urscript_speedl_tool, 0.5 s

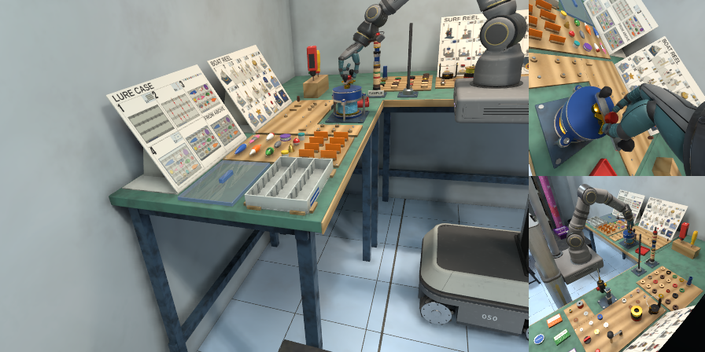R 281 272 1397, 2 100 2, -100 2 -5, 15, tips 13 21 105, 13 59 105, 6 37 62. Base. Camera 1223, -5 42 91, 99 11 0

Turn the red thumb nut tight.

speedl(in_tool([-0.001, 0.001, -0.001, -0.01, 0.00, -1.93]), a=5)
rq_move(209)
set_thumb([0.000, 0.000, 0.000])
set_index([0.000, 0.000, 0.000])
set_middle([0.000, 0.000, 0.000])
set_base([0.000, 0.000, 0.000])
